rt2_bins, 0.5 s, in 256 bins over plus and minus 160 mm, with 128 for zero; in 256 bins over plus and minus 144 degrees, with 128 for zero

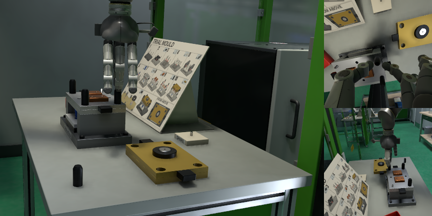R 530 -249 168, 0 0 -100, -42 -91 0, 22, tips 0 -24 176, 30 111 167, 0 21 178, -30 108 170. Camera 41 -1190 340, 55 81 -22, 83 -55 5

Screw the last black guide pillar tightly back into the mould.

0 75 69 129 128 128 150 214 128 127 128 128 133 124 128 129 128 128 135 122
